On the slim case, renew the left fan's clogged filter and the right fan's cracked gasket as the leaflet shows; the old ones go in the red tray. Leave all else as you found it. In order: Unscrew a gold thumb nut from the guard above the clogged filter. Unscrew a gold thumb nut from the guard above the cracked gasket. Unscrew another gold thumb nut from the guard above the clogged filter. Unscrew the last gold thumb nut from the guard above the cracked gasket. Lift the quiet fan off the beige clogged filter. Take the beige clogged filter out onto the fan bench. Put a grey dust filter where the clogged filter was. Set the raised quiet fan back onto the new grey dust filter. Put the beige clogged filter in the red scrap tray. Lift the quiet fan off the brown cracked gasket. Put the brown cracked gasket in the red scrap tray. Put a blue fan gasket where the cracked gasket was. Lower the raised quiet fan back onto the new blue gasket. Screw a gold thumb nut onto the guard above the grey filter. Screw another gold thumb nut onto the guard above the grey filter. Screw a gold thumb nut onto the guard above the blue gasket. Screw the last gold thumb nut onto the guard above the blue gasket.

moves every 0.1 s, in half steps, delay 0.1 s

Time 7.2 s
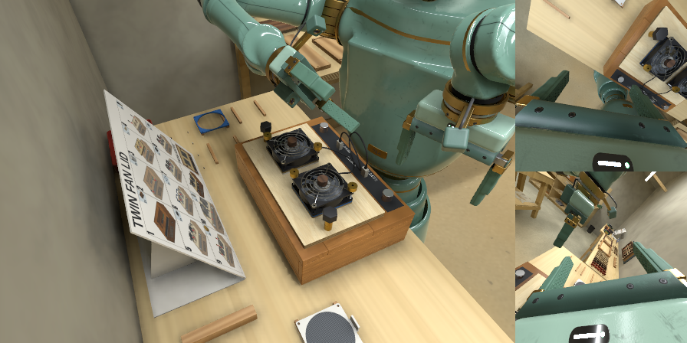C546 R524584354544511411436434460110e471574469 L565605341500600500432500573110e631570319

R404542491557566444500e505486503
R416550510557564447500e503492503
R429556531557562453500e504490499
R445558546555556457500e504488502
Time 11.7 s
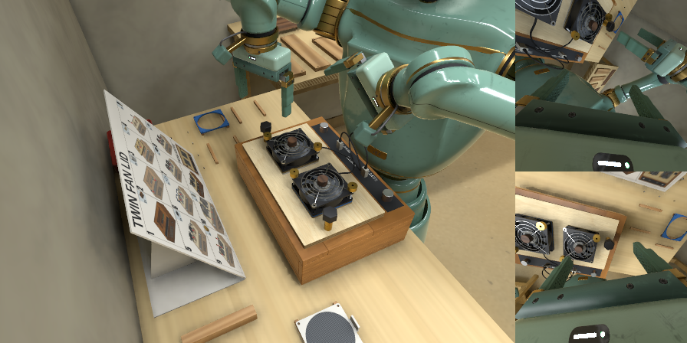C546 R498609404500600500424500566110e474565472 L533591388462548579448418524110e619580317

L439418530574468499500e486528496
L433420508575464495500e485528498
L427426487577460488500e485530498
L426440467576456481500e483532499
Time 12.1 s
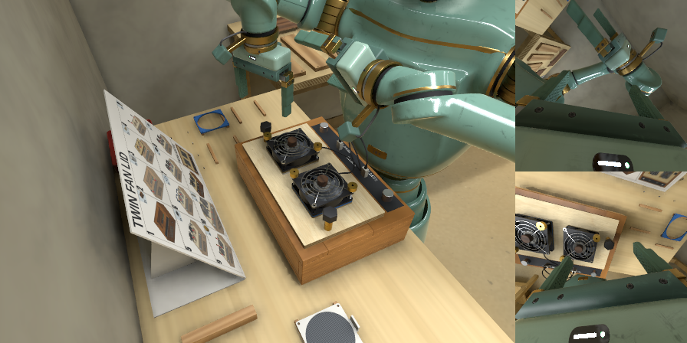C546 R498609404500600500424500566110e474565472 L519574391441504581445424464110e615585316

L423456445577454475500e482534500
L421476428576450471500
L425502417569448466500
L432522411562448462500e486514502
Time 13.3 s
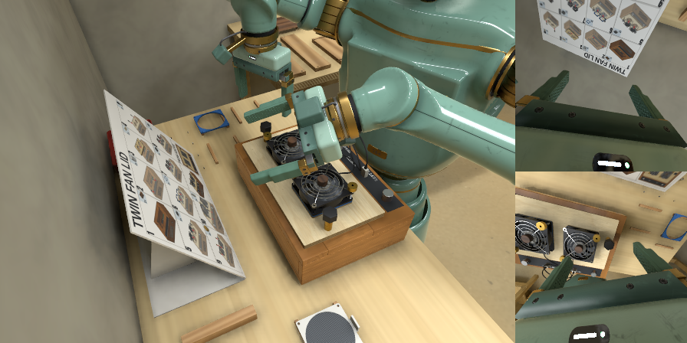C546 R498609404500600500424500566110e474565472 L495596349410543496515521403110e607586318

L550558493502488445500e488472508
L558550502502494445500e491470508
L563542508501500446500e491472508
L567534513500502449500e491476508
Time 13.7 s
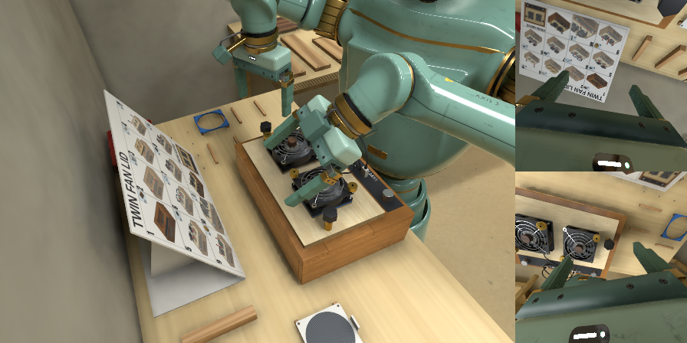C546 R498609404500600500424500566110e474565472 L507607349434575493527514405110e605580320

L569526514500506452500e494474508
L566518514500510455500e495478507
L564510516498512459500e489478509
L561504515498514462500e491482508
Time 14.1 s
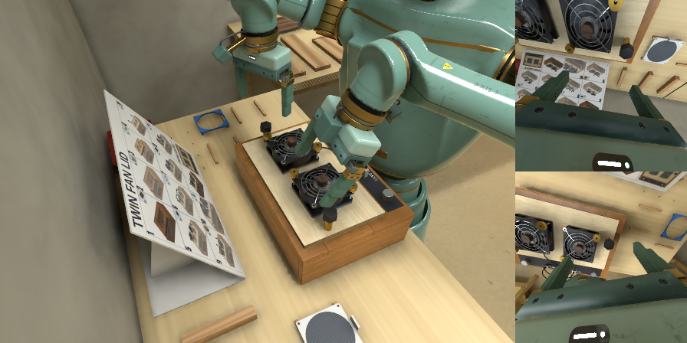C546 R498609404500600500424500565110e474565472 L521612352462592496524505403110e604576321

L556500515499514466500e492484507
L552494513501514470500e497482505
Re500500500 L547494512502514472500e495484507
L540492510500514476500e494484508
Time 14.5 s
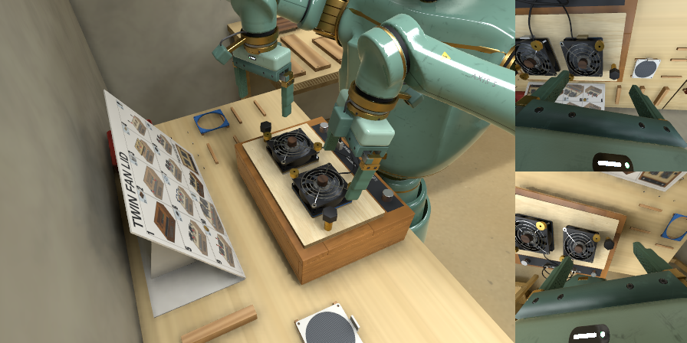C546 R498609404500600500424500566110e474564472 L533611355484599499513501401110e604572322

L535492509500514479500e495486507
L528490507501512483500e497488505
L522492507502510487500e500492503
L518494505501508492500e497496503
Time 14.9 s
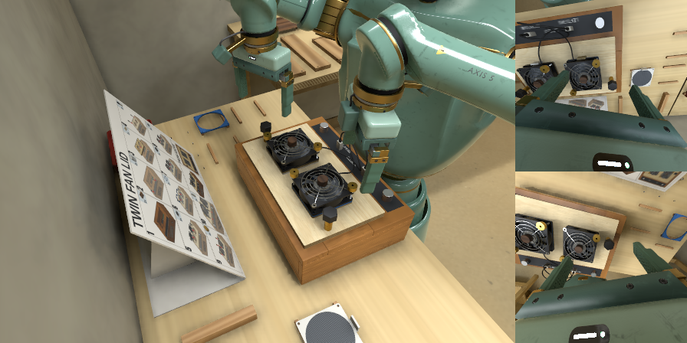C546 R498609404500600500424500566110e474565472 L539610357496600500504501400110e603570323

L513496502499506493500
L507496502
L504498502500500497500
hold
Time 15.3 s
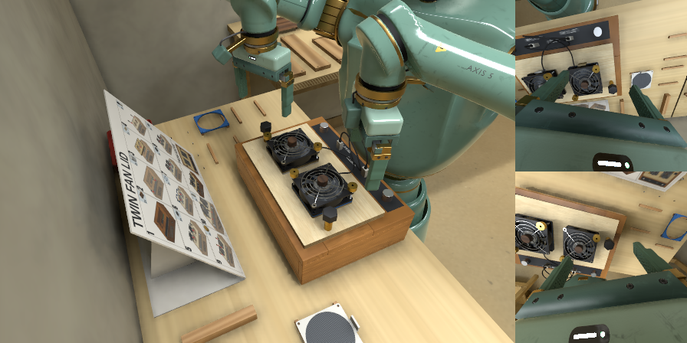C546 R498609404500600500424500566110e474565472 L541609357500600500501500400110e603569323

hold
R503518497501500502472 L500516506500500500474
R505536496501500502460 L499536508500500500460
R506548492500500500460 L498548510500500500460
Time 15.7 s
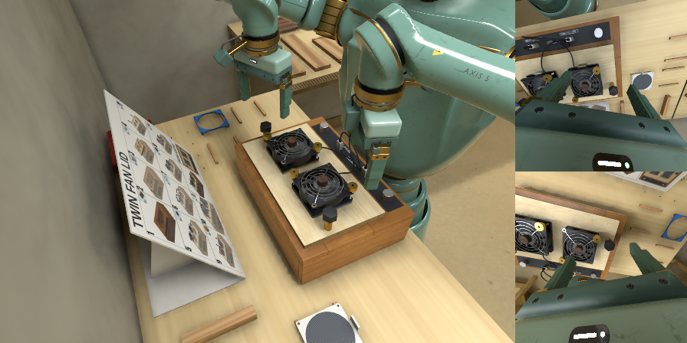C546 R499613404500600501424499565070e474566471 L541613358500600500501500400071e602572323

R506550489499500498460 L494550511500500500460
R505546490500498500465 L491544511500500500467
R505538493 L494534508
R503522497 L498520507
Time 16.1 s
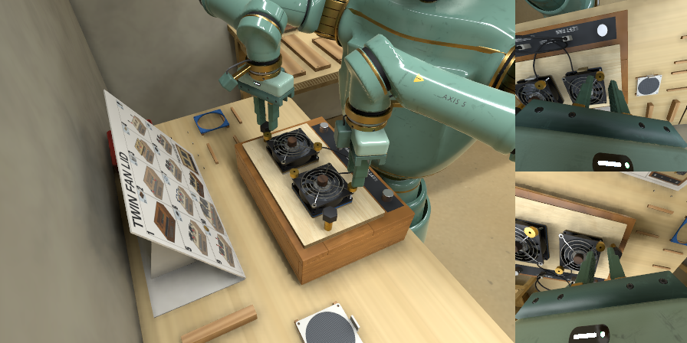C546 R500623401500600501424499565023e472572468 L539623360501600500501500400028e600578322

hold
hold
hold
hold
hold
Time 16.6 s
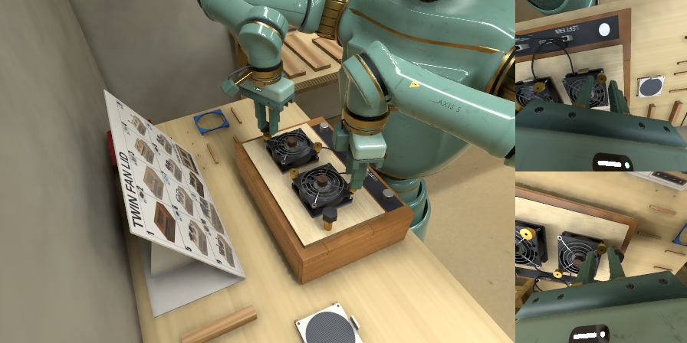C546 R500624401500600501424499565023e472573468 L539624360500600500501500400028e599579322

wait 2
R498510501 L502508499
R496520501 L503520500
R496522501499500498500 L503526500
R498518501 L501522502
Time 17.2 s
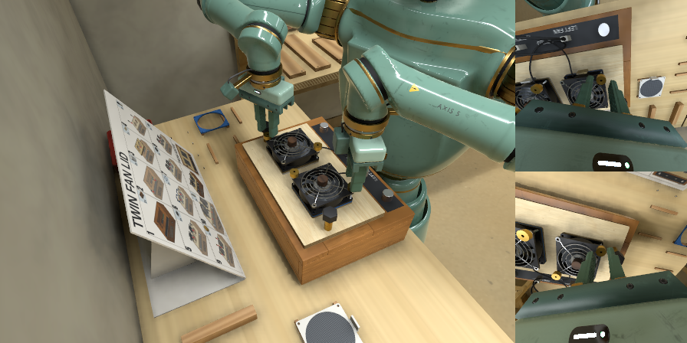C546 R499627401500600501424500565023e471575468 L539627360501600500501500400028e599581321

R501510502 L501512502
R500502500500500500477 L501502502500500500472
hold
hold
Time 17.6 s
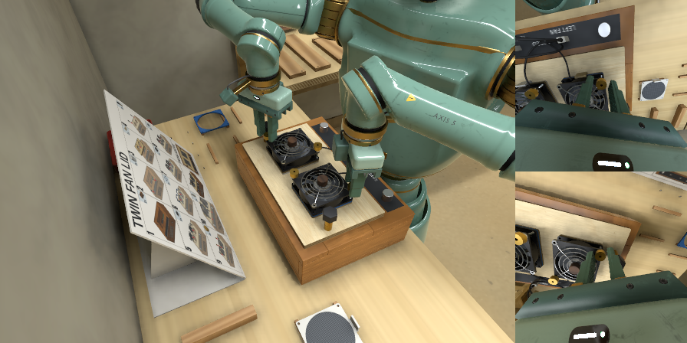C546 R499629401501600500424500565023e471576468 L539629360501600500501500400017e599583321

hold
hold
hold
hold
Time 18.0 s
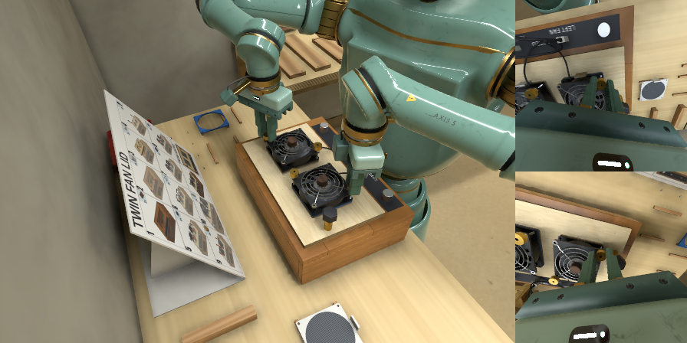C546 R499629401501600500424500565017e471576468 L539629360501600500501500400016e599583321

hold
R500500503498494501500 L501500502501492502500
R500500503498458501500e496520498 L501500502501458502500
R500500503501418502500 L501500502500422500500
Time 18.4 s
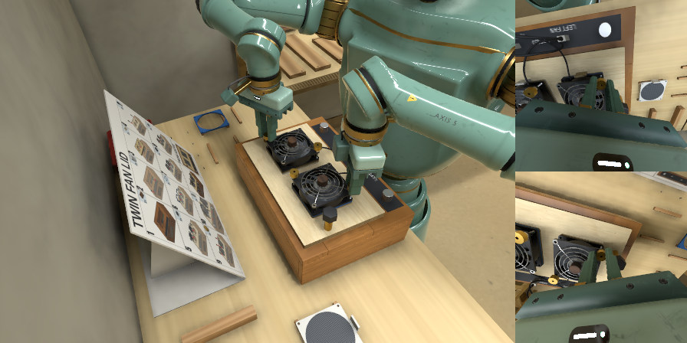C546 R499629401500600500416501554017e470578468 L539629360500600500515500401016e600581321

R498500504501400502500 L501500502500406500500
R497500503500396500500e495540491 L503500500500402500500
R497500503500394500500 L503502500499402498500
R495498504500396500500 L503502500499402498500
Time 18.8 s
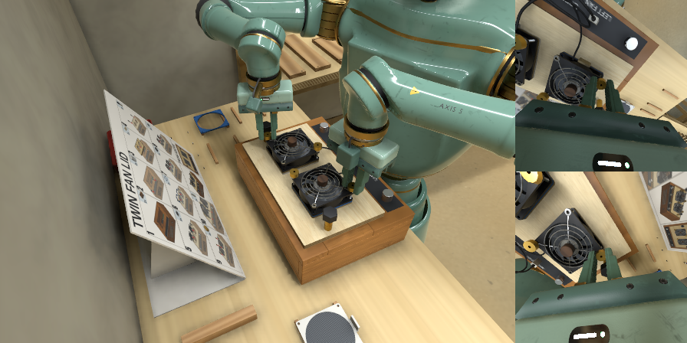C546 R499629401501600500402501480017e469586466 L539629360499600500577501436016e601573323

R495500504500396503500e498540491 L503502500499402498500
R495500504500396503500 L503502500499402498500
R495498504500398503500 L503502500500404497500
R495498504498398501500 L503502500502404499500
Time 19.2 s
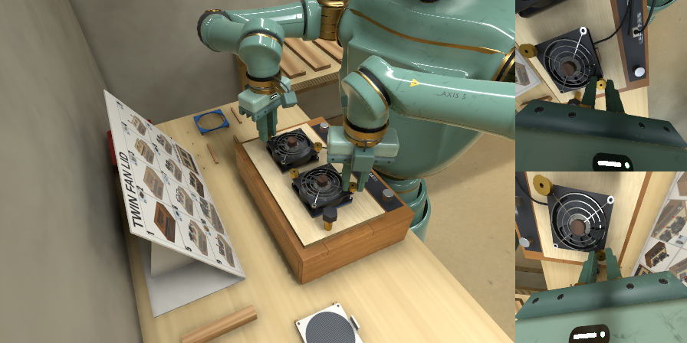C546 R499629401500600500444500417017e469594464 L539629360499600500600501505016e602565325

R495498504498396501500e502510499 L503502500499402498500
R495498504500396503500e500494503 L503502500499402498500
R495498504500396503500e500496500 L503502500500402497500
R495498504500396503500e500498500 L504502499500402497500
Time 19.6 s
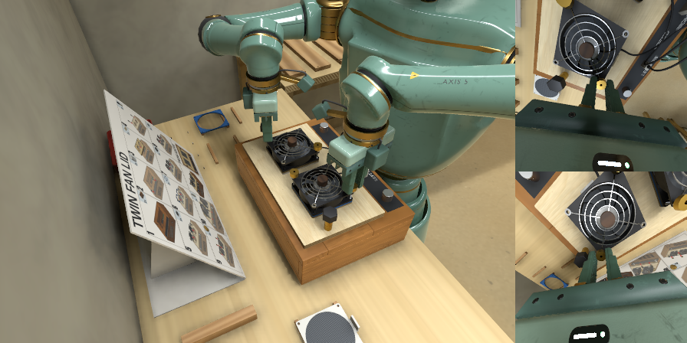C546 R499629401501600500519500402017e469596464 L539629360499600500570501571016e603557329

R494498502498396501500e500494503 L503502500499402498500
R494498502498396501500e500498503 L503502500499402498500
R494498502498396501500e500500503 L503500500500402497500e499480514
R496498501498396501500e500498503 L503500500500402497500e500496503
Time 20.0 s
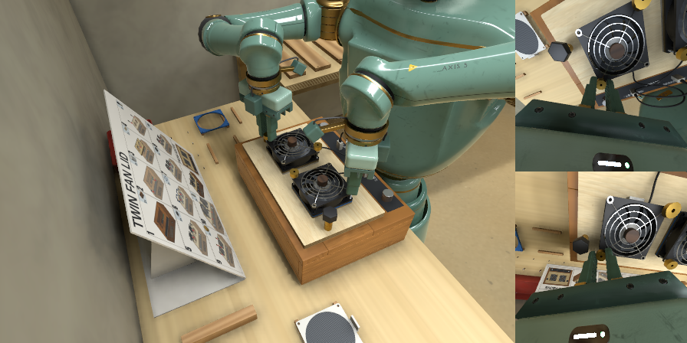C546 R499629401501600500583499445017e469595464 L539629360499600500503500600016e603550334

R497498503500396503500e498500501 L504500502500402500500e500500500
R497498503498396501500e500500500 L503500503500402500500e498498501
R497498503498396501500e500498503 L503500503502402499500e499502498
R497498503498396501500e500498503 L503500503502402499500e498500501
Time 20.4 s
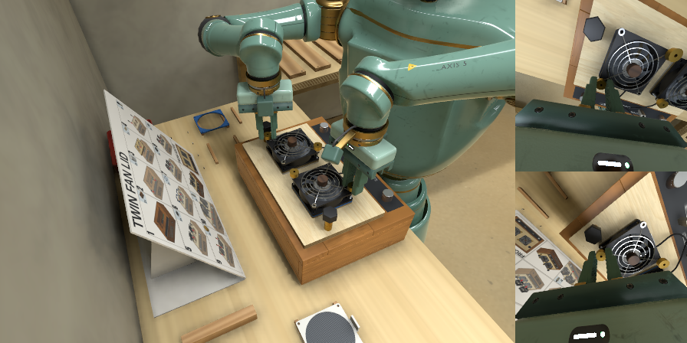C546 R499629401501600500598499520017e469595464 L539629360500600499434500575016e603550334

R497498503498398501500e498500501 L503500503502404499500e500500500
R497500503498406501500 L503500503500410500500e500504497
R497500503498440501500e500508500 L503500503500444500500
hold
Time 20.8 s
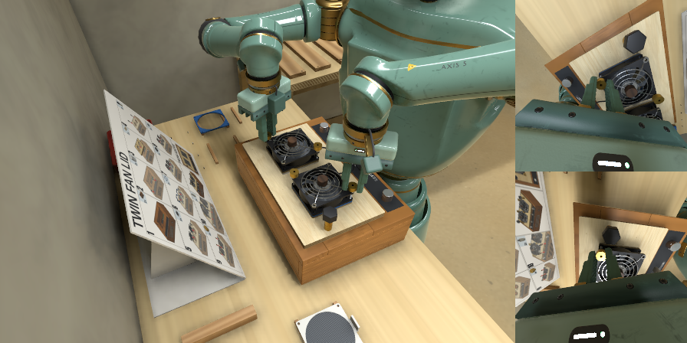C546 R499629401501600500567499575017e469597464 L539629360500600499403500523016e603550335

hold
hold
R497500503501500502515 L503500503500500500515
R497500503501500502507 L503500503500500500511
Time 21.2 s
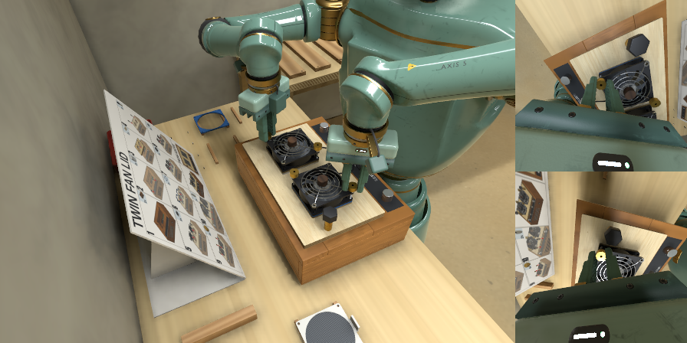C546 R499629401501600500565499576032e469596464 L539629360500600500402500522022e603550335

hold
hold
R500490500 L500500500500522500500
R501478502 L500500500500558500500
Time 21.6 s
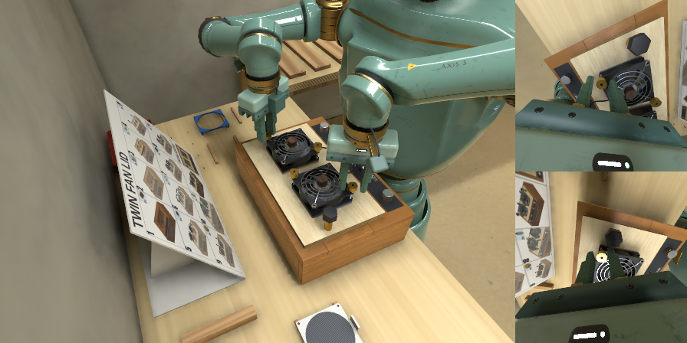C546 R498628402501600500565499576024e469596464 L539629360500600500404500528027e603551334

R501478502500526500500 L502498499500582500500
R501488502500570500500 L503498500500590500500
R500496500500600500500 L501500502500590500500
R500498500500610500500 L500500503500590500500
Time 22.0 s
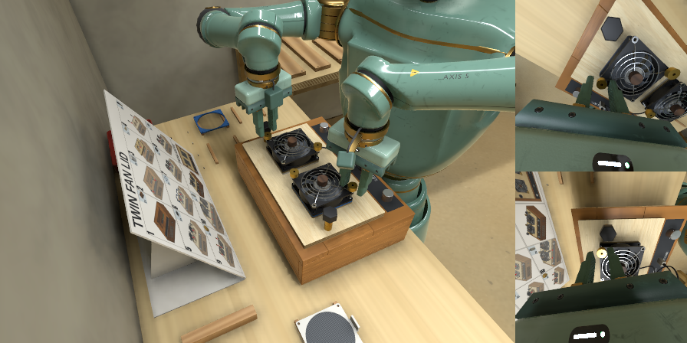C546 R499626402501600500592499539024e469588465 L539629360500600500442500581027e603558329

R500498500500610500500 L500500500500588500500
R502498499500608500500 L500500500499588498500
R503500500500610500500 L501500502499590498500
R501500502500610500500 L501500502500590500500
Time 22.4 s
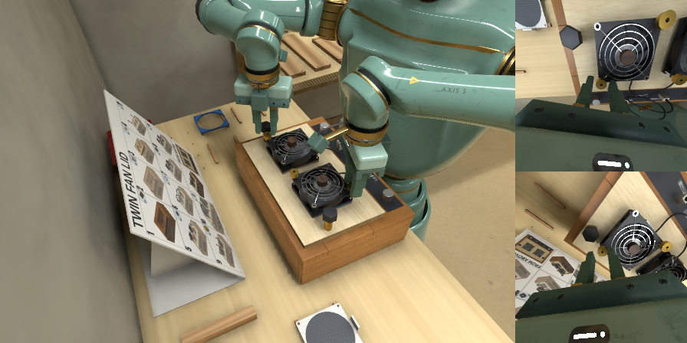C546 R499626401500600500590500457024e470579467 L539629360500600500506500600027e602566325

R501498502500610500500 L501500502500590500500
R500498500500610500500 L502500499500588500500
R500498500500610500500 L502498499500588500500
R501498502500610500500 L501498502500590500500
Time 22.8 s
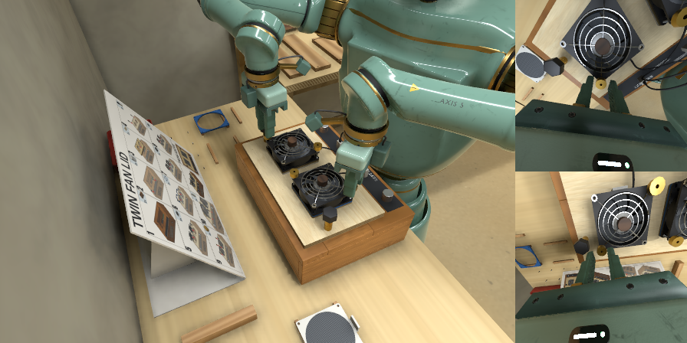C546 R498626401500600500528499404024e472571469 L539629360500600500568500574027e601574323

R501498502500610500500 L501500502500590500500
R501498502500610500500 L501500502500590500500
R501498502500612500500 L500498500500590500500
R503498500500612500500 L501500502500590500500
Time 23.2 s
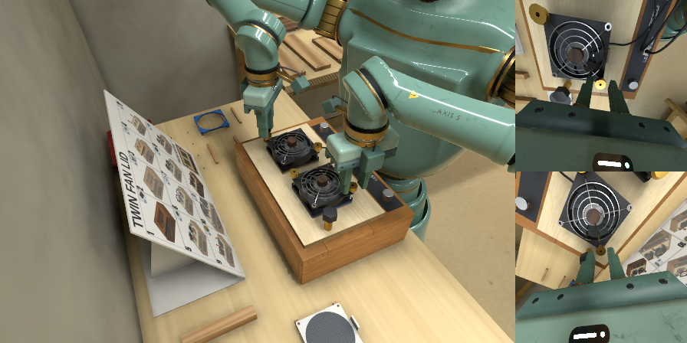C546 R499626401500600499446499416024e476562470 L539629360500600500599500513027e600581321

R503498500502610499500 L501500502498588501500
R502498499502608499500 L501500502498588501500e490540498
R500498500500610500500 L501500502500590500500
R500498500500610500500 L500500503500590500500
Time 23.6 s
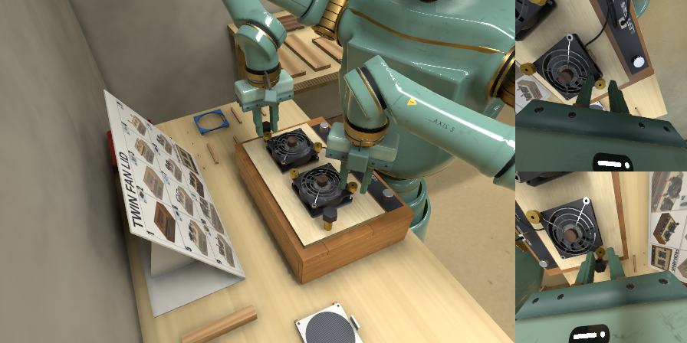C546 R499626401500600500401500484024e481553469 L540629360500600500585500447027e598589321

R501498502500610500500e508486501 L498498501500588500500
R501498502500612500500e497502503 L500498500500590500500
R500500503500610500500e498502501 L500500500500590500500e496522501
R501498502500610500500e503498500 L501502502500590500500e498506501
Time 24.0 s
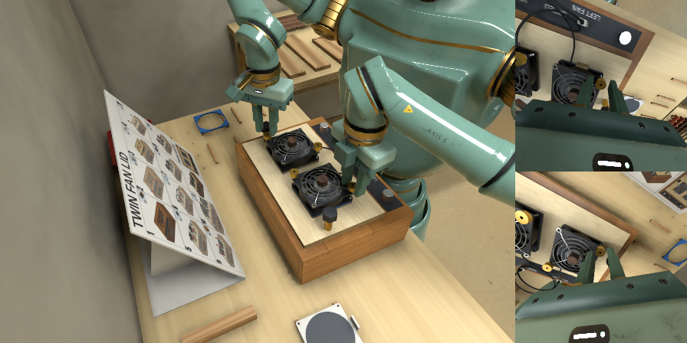C546 R498625401500600500422500563024e482551469 L539629360500600501533500405027e597595321

R503498500500612500500e500502500 L503500500500590500500e503498500
R501500502500610500500e497502500 L503498500500588500500e502498499
R500502500500586500500e496506501 L500500500500590500500e500500500
R500504500499542498500 L500500500500590500500e500502500
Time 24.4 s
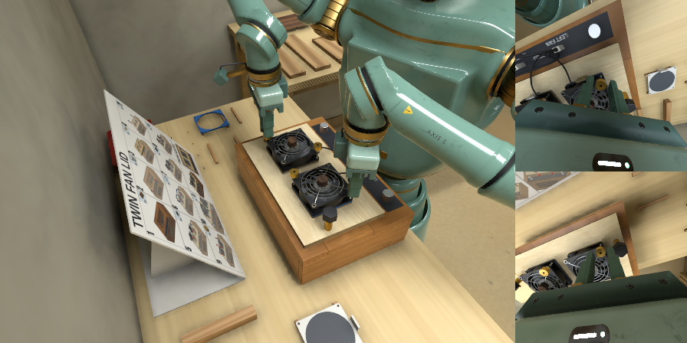C546 R499626401500600500488500599024e482552469 L539629360500600500466500406027e597595321

R501510502 L501500502500590500500e500504500
R501516502 L501498502500588500500
R503516500 L501498502500568500500
L500500500500534500500
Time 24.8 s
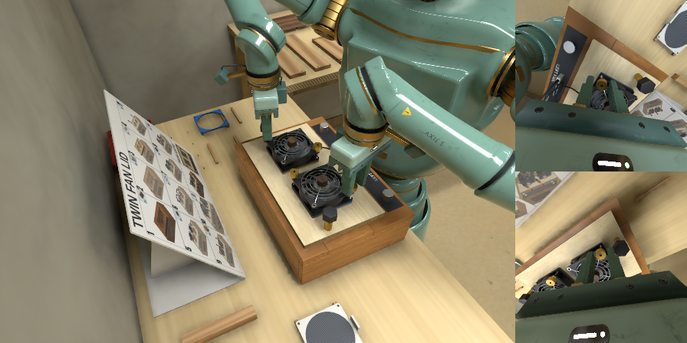C546 R499629401501600500493500600024e481553469 L540629360501600500417501444027e596598321

hold
hold
hold
hold
R500500500500500500476 L500500500500498500472
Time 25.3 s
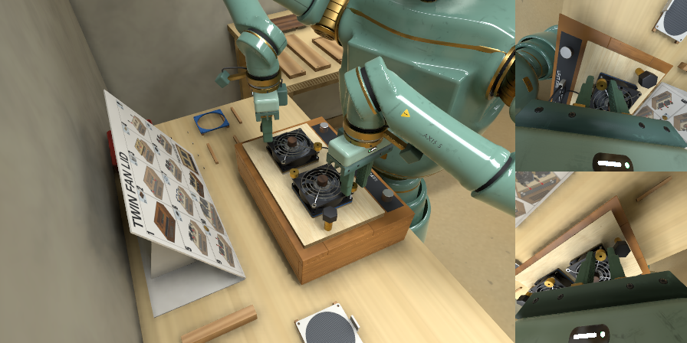C546 R499629401501600500493500600024e481553469 L540629360501600500415501448027e596598321

hold
L501498502
hold
R500500503501474502500 L503498503500476500500
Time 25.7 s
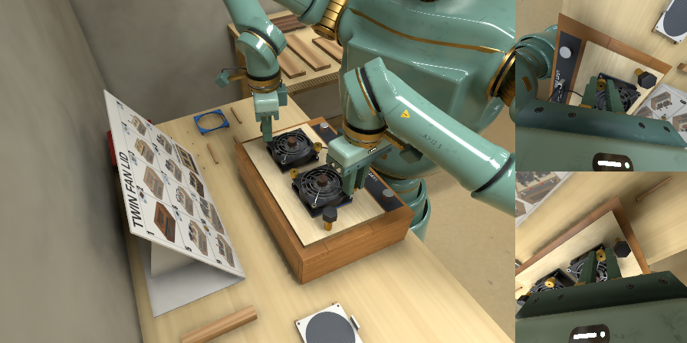C546 R499629401501600500493500600017e481553469 L539629360501600500415500447016e596598321

R498500501501430502500 L503498503500430500500
R498500501500400500500 L503498503500398500500
R497500503500390500500 L503498503500390500500
R497500503500388500500 L503498503500388500500
